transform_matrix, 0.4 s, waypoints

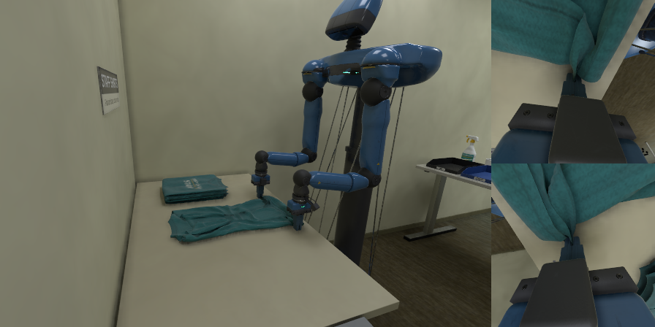R 383 -186 15, 0 0 -100, 100 0 0, 4. L 361 180 15, 0 -1 -100, -100 0 0, 4. Base. Camera 926 1026 571, -34 -90 -27, -94 34 3
right matrix: 0.001 1.000 0.004 0.383 1.000 -0.001 -0.003 -0.186 -0.003 0.004 -1.000 0.015; gripper: 0.004
left matrix: -0.002 -1.000 0.001 0.361 -1.000 0.002 -0.005 0.180 0.005 -0.001 -1.000 0.015; gripper: 0.004
base: 0.000 0.000 0.000

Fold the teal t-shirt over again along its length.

right matrix: 0.001 1.000 0.004 0.376 1.000 -0.001 -0.005 -0.185 -0.005 0.004 -1.000 0.035; gripper: 0.005
left matrix: -0.001 -1.000 0.001 0.354 -1.000 0.001 -0.001 0.179 0.001 -0.001 -1.000 0.035; gripper: 0.006
